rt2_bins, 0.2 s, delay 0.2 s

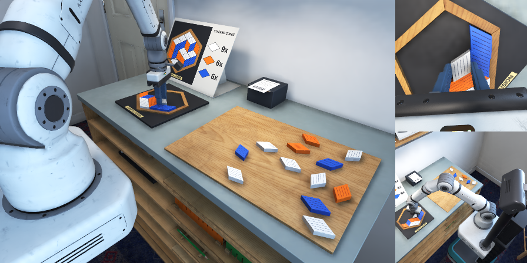R 525 337 40, -1 0 -100, -87 -49 1, 33. Base. Camera 36 -431 466, 55 63 -54, 74 -67 -2

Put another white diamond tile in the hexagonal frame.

0 127 127 128 128 128 128 184 128 128 128
